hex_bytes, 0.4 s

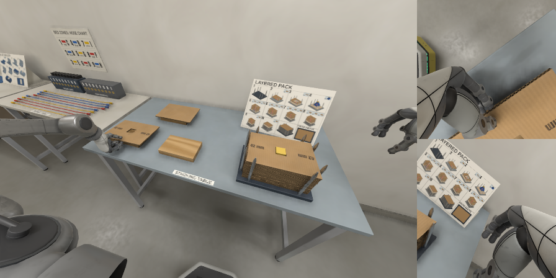R 550 289 319, 1 100 8, 33 -8 94, 56, tips 13 15 134, 26 87 135, 7 87 135, -11 43 71. L -485 511 563, 26 50 83, 15 -87 48, 4, tips 16 -35 134, 25 -55 134, 5 -55 134, -11 -46 61. Base. Head 14 41. Camera 553, 0 66 75, 100 0 0

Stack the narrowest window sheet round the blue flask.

80480280080080080075280080080080080080080080080080080080080098F74E4E2809807FFF7F47DB7F67FF80C80380080D7FF800800800800800800800800
